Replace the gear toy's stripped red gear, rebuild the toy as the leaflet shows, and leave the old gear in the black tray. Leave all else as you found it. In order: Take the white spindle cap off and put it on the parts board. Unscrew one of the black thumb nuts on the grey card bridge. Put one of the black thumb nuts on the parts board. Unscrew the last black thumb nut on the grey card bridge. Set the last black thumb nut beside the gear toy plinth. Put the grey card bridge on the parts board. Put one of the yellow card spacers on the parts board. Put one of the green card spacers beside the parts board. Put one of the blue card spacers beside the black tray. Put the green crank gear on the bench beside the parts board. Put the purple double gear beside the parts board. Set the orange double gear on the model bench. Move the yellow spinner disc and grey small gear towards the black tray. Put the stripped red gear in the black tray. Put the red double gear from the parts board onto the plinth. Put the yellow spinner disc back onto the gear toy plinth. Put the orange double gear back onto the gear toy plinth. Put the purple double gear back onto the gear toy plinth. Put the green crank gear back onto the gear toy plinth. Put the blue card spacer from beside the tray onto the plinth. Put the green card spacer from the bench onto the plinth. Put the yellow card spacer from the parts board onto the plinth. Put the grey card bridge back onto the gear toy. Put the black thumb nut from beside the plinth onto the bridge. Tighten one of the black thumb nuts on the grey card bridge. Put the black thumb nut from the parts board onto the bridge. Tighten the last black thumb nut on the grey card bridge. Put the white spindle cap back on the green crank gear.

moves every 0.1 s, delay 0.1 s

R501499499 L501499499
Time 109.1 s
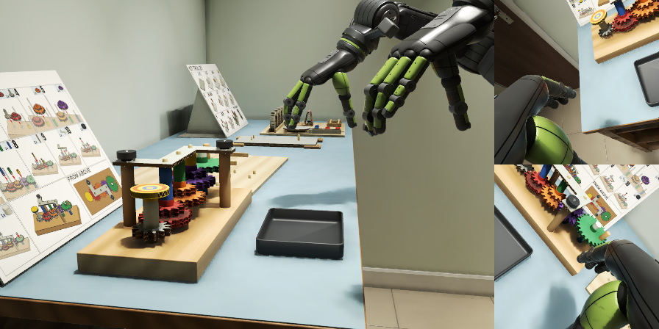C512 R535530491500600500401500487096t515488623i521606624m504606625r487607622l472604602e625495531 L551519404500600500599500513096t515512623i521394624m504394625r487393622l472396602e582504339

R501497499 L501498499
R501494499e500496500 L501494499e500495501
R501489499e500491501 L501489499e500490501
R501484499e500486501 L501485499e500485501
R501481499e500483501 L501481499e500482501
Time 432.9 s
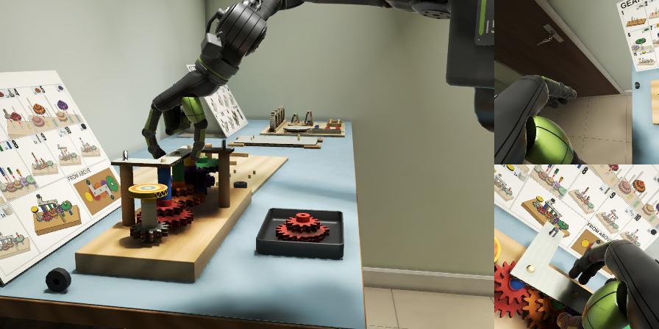C512 R471538457500600500403500523045t514517624i524577625m506577625r490541560l478539554e519463520 L508459396500600499594500535096t515512623i521394624m504394625r487393622l472396602e551443339

Rl500500502
R502494500
R502485500r500500502l500500502
R502475499
R501469497r500501501l501500502
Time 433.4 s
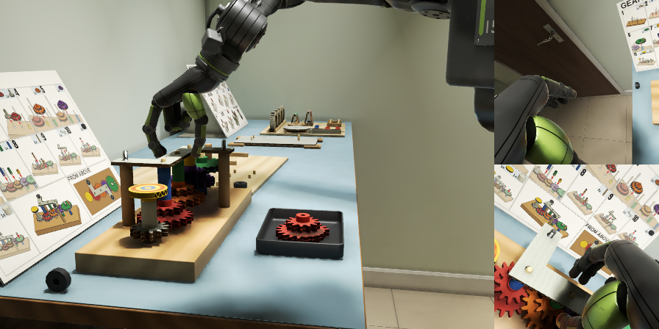C512 R471536457500600500403500524045t515517624i524577625m506577625r490539564l478539557e520462520 L507459396500600499594500535096t515512623i521394624m504394625r487393622l472396602e551443339

R497472487r500501501
R491480470e483486473
R485493457501499500500e475488458
R482504452
R482513452500499500500
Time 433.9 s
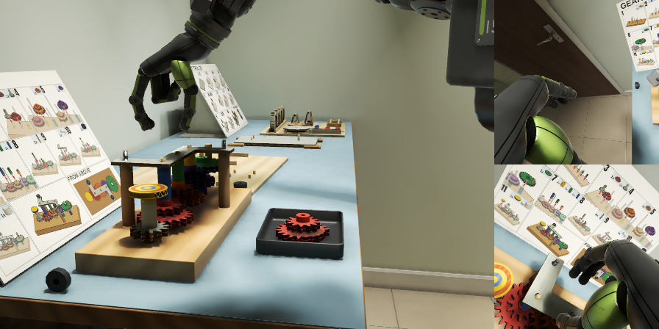C512 R465525443500600501403500523045t515517624i524577625m506577625r490540566l479539559e512456505 L508459396500600499594500535096t515512623i521394624m504394625r487393622l472396602e551444339

R482517453
R483519455500498501500
R485519456e488512453
R485521457e492514454
R485525458499499501500e495518454
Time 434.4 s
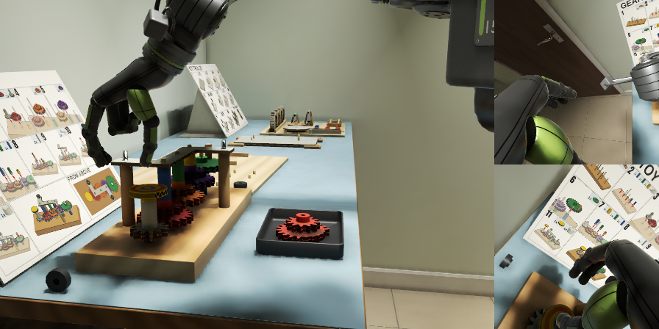C512 R456534420500600501402500521045t515517624i524577625m506577625r490540566l479539559e504461484 L507458396500600499594500535096t515512623i521394624m504394625r487393622l472396602e551443340

R485528459
R485529460500499501500
R487530464500498501500
R490531471
R493529481
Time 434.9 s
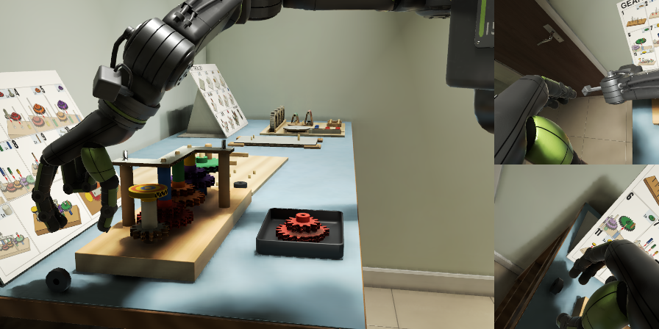C512 R447550397501600501402500518045t515517624i524577625m506577625r490540566l479539559e504474459 L507458396500600499594500535096t515512623i521394624m504394625r487393622l472396602e551443340

R498524492
R500520500
R501518502
R501513501
hold
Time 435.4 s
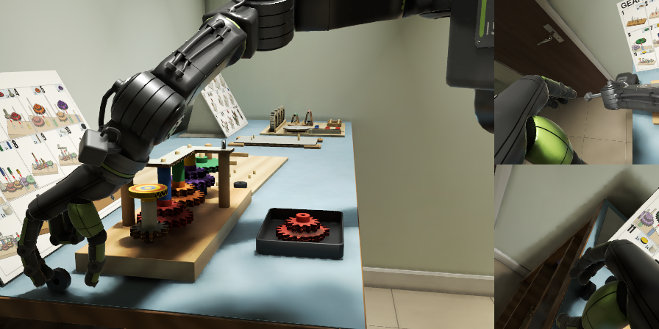C512 R445565392500600500402500518045t515517624i524577625m506577625r490540566l479539559e507486449 L508458396500600499594500535096t515512623i521394624m504394625r487393622l472396602e551443340

hold
hold
hold
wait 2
R502499502
Re500498496
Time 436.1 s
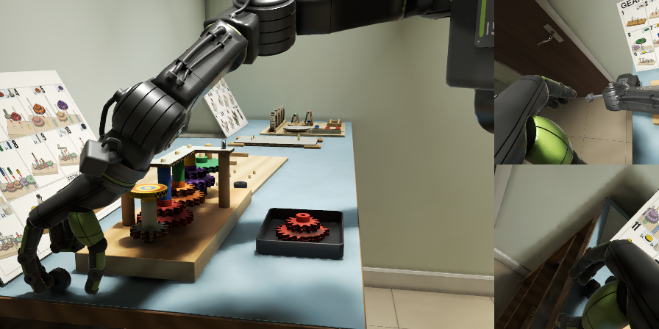C512 R445565393500600500402500518045t515517624i524577625m506577625r490540566l479539559e507486449 L508459396500600499594500535096t515512623i521394624m504394625r487393622l472396602e551444340

hold
hold
hold
R501498502
R502498505
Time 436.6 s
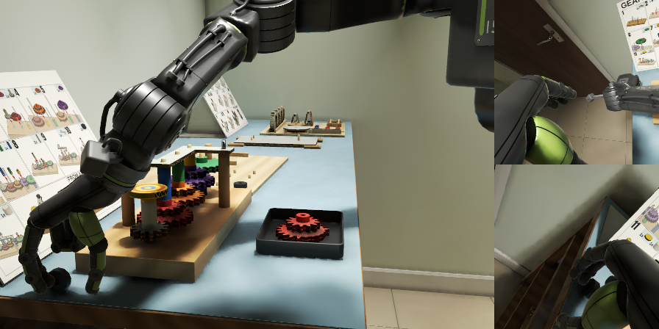C512 R445566393500600500402500518045t515517624i524577625m506577625r490540566l479539559e507484449 L508459396500600500594500535096t515512623i521394624m504394625r487393622l472396602e551443340

R502498506
R502498506
R502498505
R503499505
R503499506
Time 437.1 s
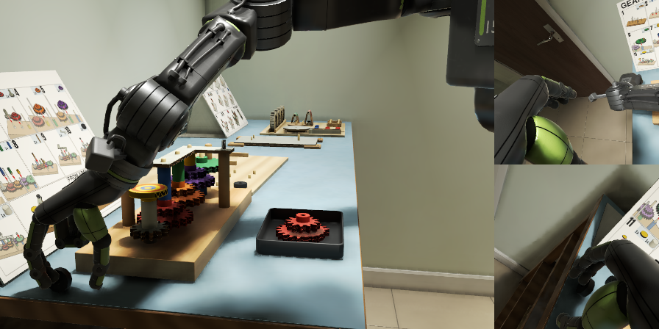C512 R446565395500600500402500518045t515517624i524577625m506577625r490540566l479539559e506484452 L508458396500600499594500535096t515512623i521394624m504394625r487393622l472396602e551443340

R502498506
R502493504
R502489503
R496489508
R492493514
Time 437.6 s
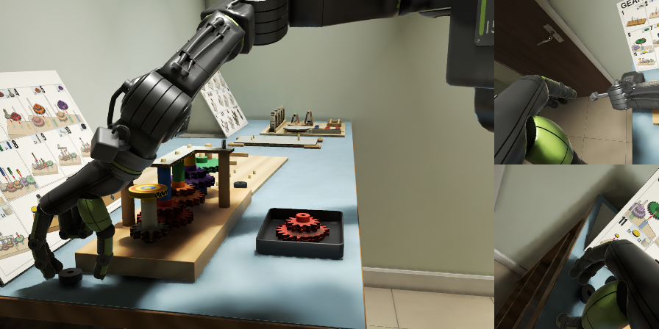C512 R446562398499600500402499518045t515517624i524577625m506577625r490540566l479539559e505482456 L508458396500600499594500535096t515512623i521394624m504394625r487393622l472396602e551443340

R489496519
R489498519
R493499512
hold
hold
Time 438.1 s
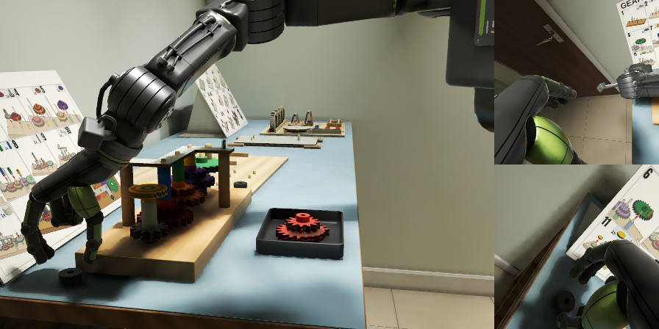C512 R441562406500600500402500518045t515517624i524577625m506577625r490540566l479539559e504481462 L507459396500600499594500535096t515512623i521394624m504394625r487393622l472396602e551443340

hold
hold
hold
R502499499
hold
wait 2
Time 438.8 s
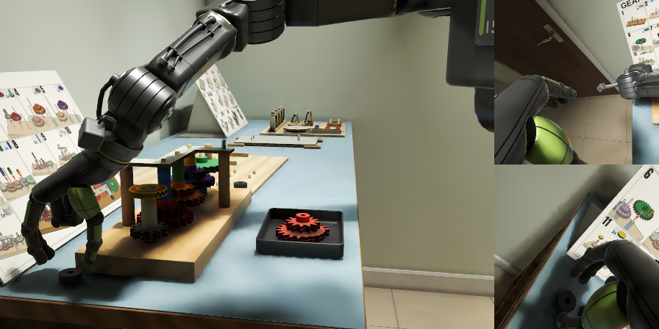C512 R441562406500600500402500518045t515517624i524577625m506577625r490540566l479539559e504481461 L508459396500600499594500535096t515512623i521394624m504394625r487393622l472396602e551443340

R501506504t500502500i500499500
R501513507t500508500i500496500m500497500r500500499l500500499
R500515506t500503500i500499500m500499500r499500500l500500501
R500512502t500509499i500495500m500495500r500500498l500500499
R501507500t500502500i500498500m500499500r500500501l500500501e502504494
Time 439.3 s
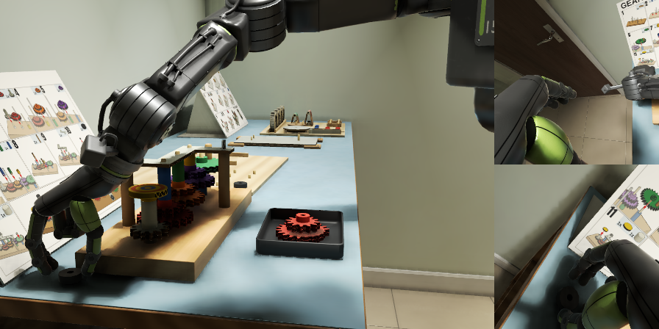C512 R440567408500600500402500518038t515521624i524575625m506575625r490540566l479539559e504484462 L508458396500600499594500535096t515512623i521394624m504394625r487393622l472396602e551443340

Rt500509498i500495499m500496499r500501498l500500498
Rt500496501i500501500m500500501r500500501l500500501
hold
Rt500500501i500497501m500497501
Ri500496500m500495500
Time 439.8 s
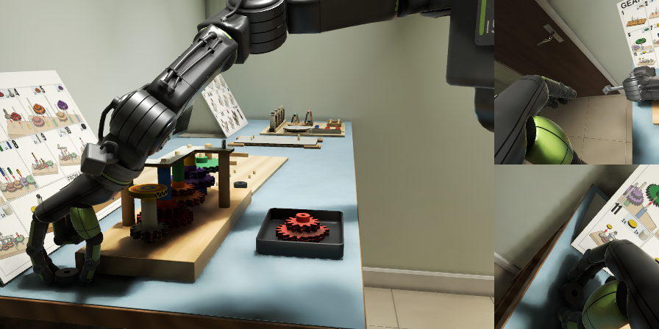C512 R440569408500600500402500518035t515522624i524572625m506573626r490540566l479539560e505485461 L508458396500600499594500535096t515512623i521394624m504394625r487393622l472396602e551443340

Rt500505500i500495500m500494500
Rt500504500i500495500m500495500
Ri500498499m500499499l500500499
Rt500509498i500496499m500497498r500501498l500500498
Rt501515495i499494498m500494497r500500497l501500497
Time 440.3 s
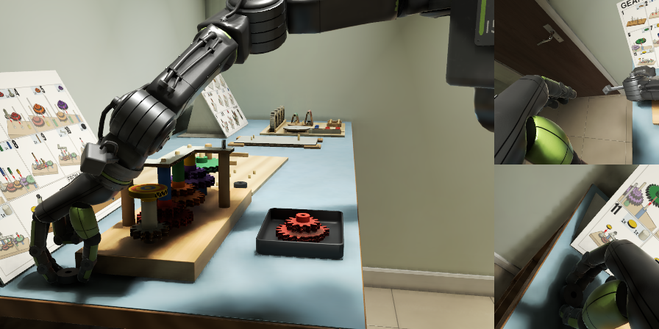C512 R440569408500600500402500518024t515528624i524566625m506567625r490540566l478539559e505485461 L508459396500600499594500535096t515512623i521394624m504394625r487393622l472396602e551443340

Rt501516495i499493498m500493498r500500497
Ri499491498m500492498r500500497l501501497
Rm500491497r500500497
R502499501r500500497l500500498
Rt502515496r500500497l500500498
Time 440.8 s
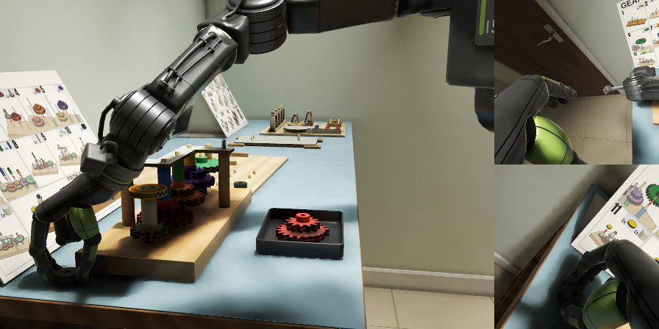C512 R440569408500600500402500518022t515529624i524566625m507566625r490540561l479540555e505485461 L508459396500600499594500535096t515512623i521394624m504394625r487393622l472396602e551443340

R502497500
R502490499r500501497l500501498
R501482499500498500500
R501474501500488500500
R502466503500477500500m499493498r499501499l500501499
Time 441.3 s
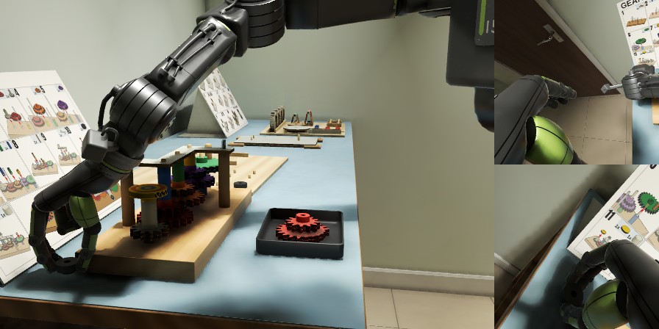C512 R441564408500600500401500514022t515529624i524566625m507565625r491541557l479541552e504482462 L508459396500600499594500535096t515512623i521394624m504394625r487393622l472396602e551443340

R504458507500468500500e497471540
R507454512500464499500e500468544
R507459517500464499500r500501499e504474542
R507467521500467500500e506482538
R508473522500469500500e508489535
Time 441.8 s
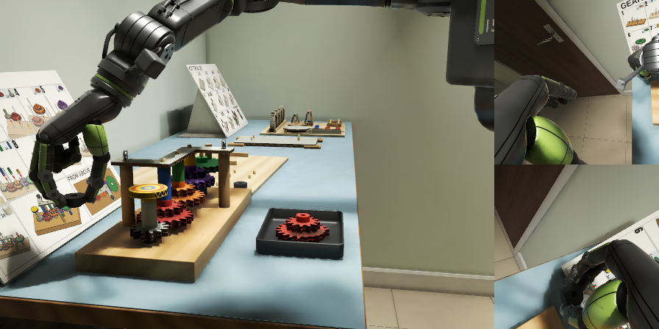C512 R443543414500600501411500455022t516529624i524566625m506566625r490542556l478542551e504467484 L508459396500600499594500535096t515512623i521394624m504394625r487393622l472396602e551443339

R509476522499469500500e508496531
R509479522499469499500e508509528
R509481523500469499500e508522526
R510483526500466500500e508530519
R511485529500463499500e506529511
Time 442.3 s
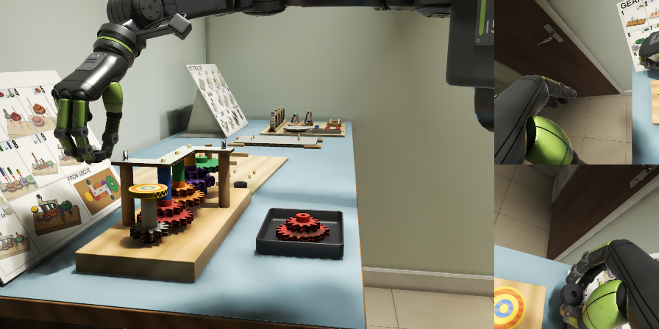C512 R447531426499600500451500413022t516529624i524566625m506566625r490542556l478542551e509468501 L508458396500600499594500535096t515512623i521394624m504394625r487393622l472396602e551443339

R511487530500459499500
R510489529500456499500
R509494525500454499500
R509500519501453499500
R508506511501462499500
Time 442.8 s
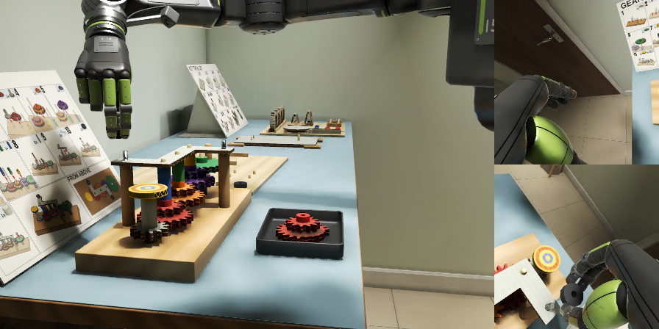C512 R452526442499600499538500407022t516529624i524566625m506566625r490542556l478542551e507476496 L507459396500600499594500535096t515512623i521394624m504394625r487393622l472396602e551443339

R506510504500475499500
R505509502501487499500
hold
R502499500
hold
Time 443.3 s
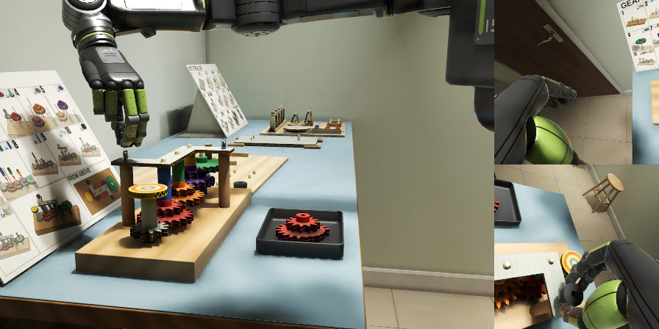C512 R454530444500600499558500419022t516529624i524566625m506566625r490542556l478542551e505478488 L508458396500600499594500535096t515512623i521394624m504394625r487393622l472396602e551443339

hold
R501500499
R499501500
R499500501
R501499501
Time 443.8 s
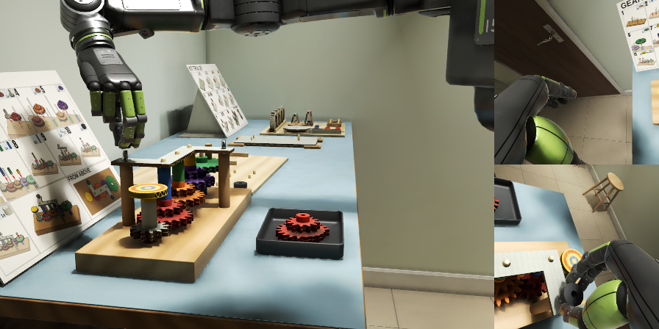C512 R453530444500600500558500419022t516529624i524566625m506566625r490542556l478542551e504478486 L507459396500600499594500535096t515512623i521394624m504394625r487393622l472396602e551443339

hold
hold
hold
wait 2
R502500499
R502502500
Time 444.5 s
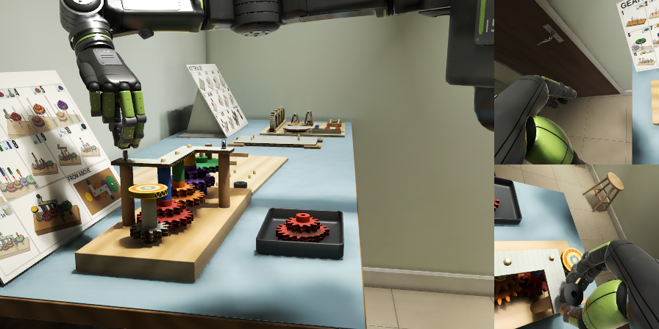C512 R453530444500600500558500419022t516529624i524566625m506566625r490542556l478542551e505478486 L508459396500600499594500535096t515512623i521394624m504394625r487393622l472396602e551443339

R502503500
R502503499
R502503499
R502504499
R501505499
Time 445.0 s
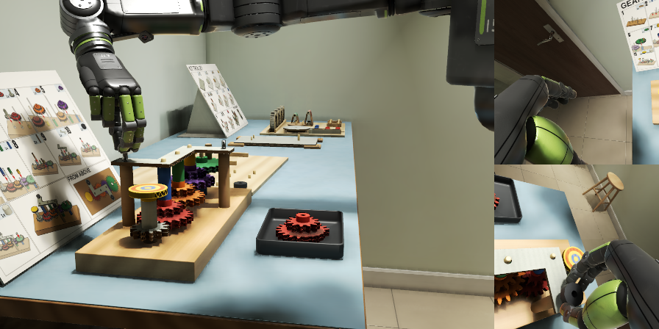C512 R453532444500600500558500419022t516529624i524566625m506566625r490542556l478542551e504479485 L508458396500600499594500535096t515512623i521394624m504394625r487393622l472396602e551443339

R501505499
R501502499i498491497r500501500
hold
hold
hold
